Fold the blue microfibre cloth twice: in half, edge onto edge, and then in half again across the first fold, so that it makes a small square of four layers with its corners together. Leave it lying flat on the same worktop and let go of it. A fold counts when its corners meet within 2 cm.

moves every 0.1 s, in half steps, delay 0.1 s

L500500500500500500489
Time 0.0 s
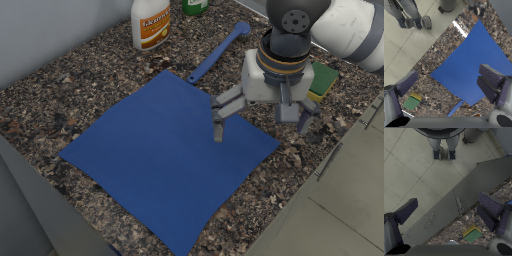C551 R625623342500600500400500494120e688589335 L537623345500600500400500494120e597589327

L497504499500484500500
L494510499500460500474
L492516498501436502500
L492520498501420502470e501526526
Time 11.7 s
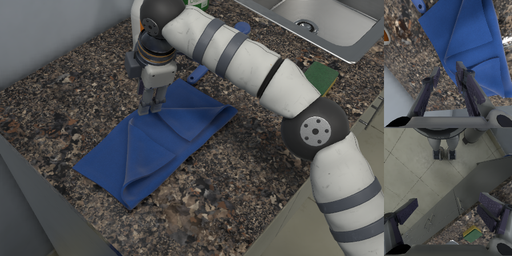C551 R625623342500600500400500494120e688589335 L491646381487598515524518405035e552605333

L557506474473586492500e522492507
L557512474478584493500e538484510
L554518476484580494500e544480509
L548522477487572495500
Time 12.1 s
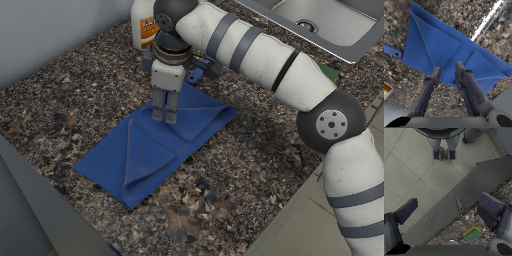C551 R625623342500600500400500494120e688589335 L502648376495600505468503405032e559602335

L539526483490560492500
L530530487491546494500
L519526489495530496500
L511514495496514498500
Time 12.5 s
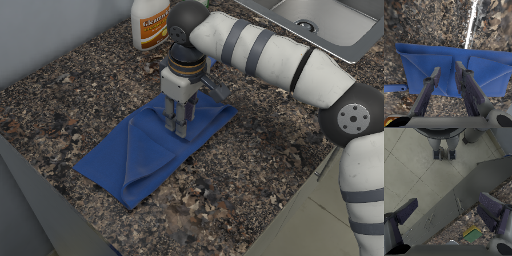C551 R625623342500600500400500494120e688589335 L508654373500600501438500421032e564600335

hold
hold
hold
L498500501
L497502502500504500500
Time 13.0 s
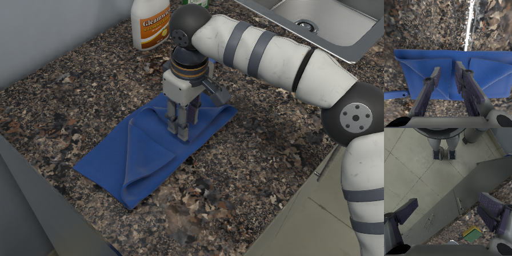C551 R625623342500600500400500494120e688589335 L508654373500600500437500422032e564600335

L493506504500508500500
L493510504500510500500
L494510506500510500500
L494508506502510499500
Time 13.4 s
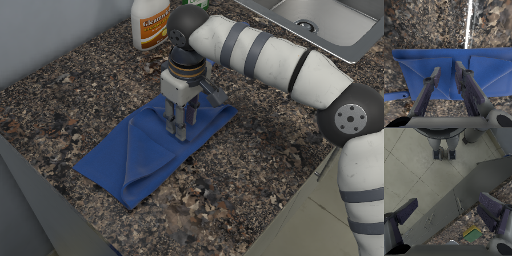C551 R625623342500600500400500494120e688589335 L507656374500600499433500426032e562601335

L497510502
L498512501
L500512500
L500512500
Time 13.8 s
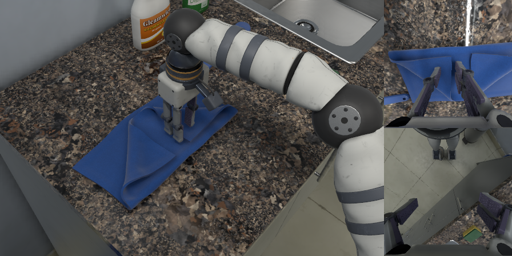C551 R625623342500600500400500494120e688589335 L507658374501600500431500428032e561602335

L500514500
L500512500
L500512500
L500512500
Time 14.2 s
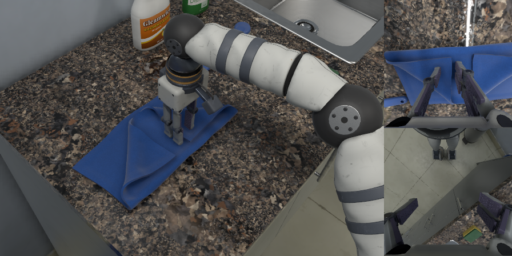C551 R625623342500600500400500494120e688589335 L506660374501600500431500428032e562602336

L500514500
L500498500
hold
hold
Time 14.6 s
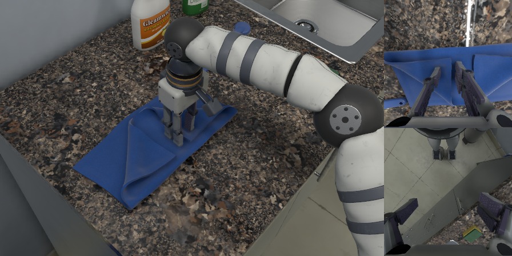C551 R625623341500600500400500494120e688589335 L507661374501600500431501428031e562602336

hold
hold
hold
L501500502498500501490
L502500503498500501490
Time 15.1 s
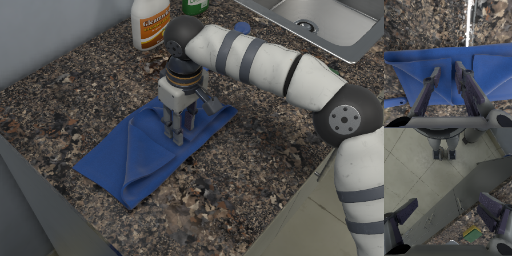C551 R625623341500600500400500494120e688589335 L507660374500600500431500428032e562602336

L503502505500500500490
L506502506
L506502506
L505500504
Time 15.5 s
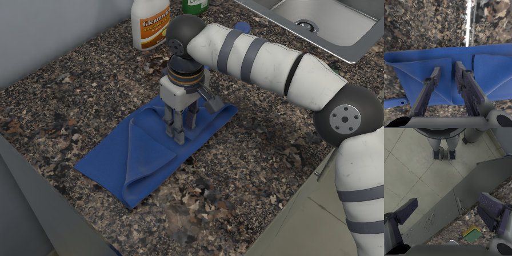C551 R625623341500600500400500494120e688589335 L508660375500600500431500428032e562602336

L502502503
L501500502
L501498502500500500490
L500494500500500500490
